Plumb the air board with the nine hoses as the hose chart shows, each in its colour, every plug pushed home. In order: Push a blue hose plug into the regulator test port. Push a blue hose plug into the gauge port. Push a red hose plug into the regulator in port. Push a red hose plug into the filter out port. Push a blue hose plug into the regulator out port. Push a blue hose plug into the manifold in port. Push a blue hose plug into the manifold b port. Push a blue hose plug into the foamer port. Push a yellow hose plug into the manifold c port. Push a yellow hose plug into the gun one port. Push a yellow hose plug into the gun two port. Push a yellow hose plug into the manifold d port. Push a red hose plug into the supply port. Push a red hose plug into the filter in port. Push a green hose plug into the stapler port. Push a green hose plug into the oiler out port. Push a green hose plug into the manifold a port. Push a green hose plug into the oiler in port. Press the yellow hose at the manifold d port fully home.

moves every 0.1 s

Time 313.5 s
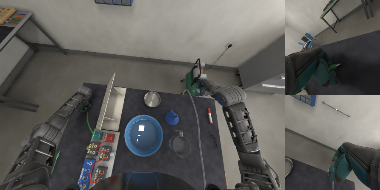C568 R588641315484599505526500597012t517528607i517566607m507544574r490541566e619623208 L377710304513598483580500560011t518472607i517434608m506457574r490460566e388618248 E500569

L499501500
hold
hold
L500501501t500495500i501505500
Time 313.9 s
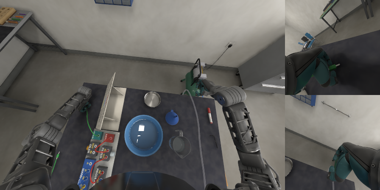C568 R588641315484599505526500597012t517528607i517566607m507544574r490541566e619623208 L376711304513598483580500560011t518472607i517434608m506457574r490460566e388618249 E500569

L498501501
Li501505500
Lt500498500i500505500
Li500505500
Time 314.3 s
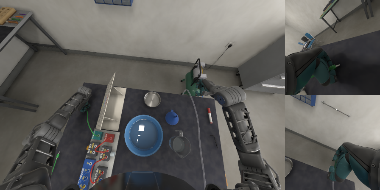C568 R588641315484599505526500597012t517528607i517566607m507544574r490541566e619623208 L376711304513598483580500560004t518467607i518440608m506457574r490460566e388618249 E500569

Lt500500499i500503499r500500499
Lt501493495i502508495m500500497r500500497
Lt502485491i503513491
L500497500t502484491i503514491m500500497r500500497
